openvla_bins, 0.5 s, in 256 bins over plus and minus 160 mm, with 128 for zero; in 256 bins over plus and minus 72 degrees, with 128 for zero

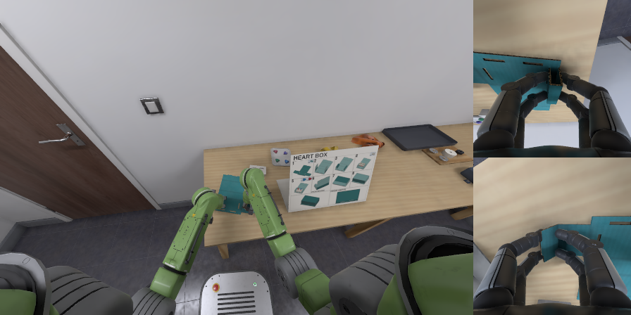R 86 246 786, 11 66 74, -98 -5 19, 13, tips 18 -16 147, 18 12 146, -18 12 146, -18 -14 147. L -100 221 796, 4 27 96, -100 -7 6, 13, tips 18 17 145, 18 -12 146, -18 -14 146, -18 15 146. Base. Head -3 49. Camera 774, 0 -65 -76

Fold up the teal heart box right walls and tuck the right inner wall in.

125 127 127 125 140 118 21 128 130 127 128 129 129 128 130 128 128 128 128 128 128 128 128 128 128 0 128 128 128 128 128 128 128 128 128 128 128 128 128 128 128 128 128
